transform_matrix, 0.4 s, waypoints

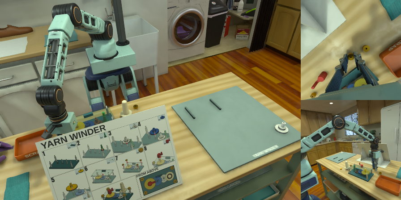R 585 -281 40, 0 0 -100, -38 -93 0, 23. Base. Camera 1272 -154 740, -75 25 -61, 36 93 -6
matrix: 0.927 -0.375 -0.003 0.585 -0.375 -0.927 0.002 -0.281 -0.003 0.000 -1.000 0.040; gripper: 0.023
base: 0.000 0.000 0.000

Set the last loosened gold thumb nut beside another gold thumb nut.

matrix: 0.895 -0.446 -0.001 0.584 -0.446 -0.895 -0.002 -0.281 0.000 0.002 -1.000 0.025; gripper: 0.014
